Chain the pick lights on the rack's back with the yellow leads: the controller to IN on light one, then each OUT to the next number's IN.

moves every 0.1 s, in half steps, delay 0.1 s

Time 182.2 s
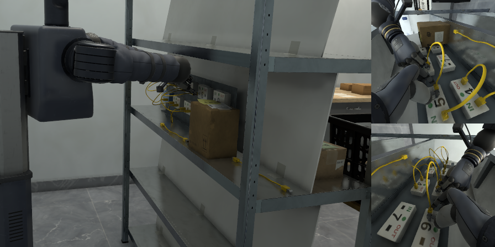C512 R515562710575558532463498593003t516534624i517559626m507545564r490542557l478541552e498528594 L507563734577558527465503594002t516466624i518442626m506455565r490458557l478459552e404515698

R524502504t501516494i502484494r500501499 L522500509t503469486i504531484m500500498
R534502505t501519493i502481492 L528502515
R534506505t501522492i502478491 L528504515r500500499
R533508503t500524490i503474488 L525506514
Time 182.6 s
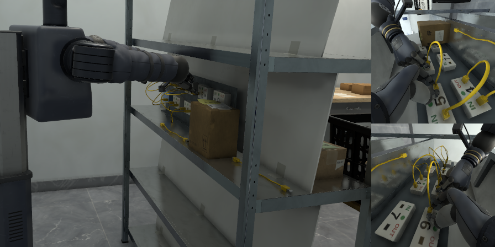C512 R517562710575558532462498592002t518535623i519559626m507545563r490543556l478542551e497528595 L509563735577558526466503594001t517465624i516441626m506455563r490457556l478458551e410518696

R531508504t500527488i502472486 L523506515
R526510503500502500500t500529486i501469483 L521506512
R514508502 L513504504
R503506501i504469484r500500499 L504504498
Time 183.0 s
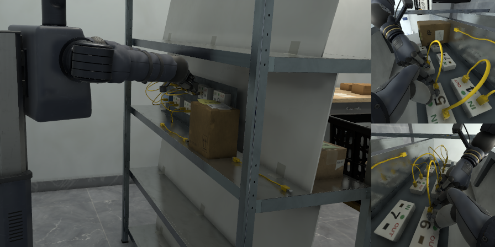C512 R518562710575558533462497592001t517536623i517559626m507545563r490543556l478542551e498528594 L509563735577558526466503594001t517464624i516441626m506455563r490457556l478458551e412519695

R497502499 L499504494
R493502499 L496502493
L498502492
Rt503523491i504476490m500500499l500500499
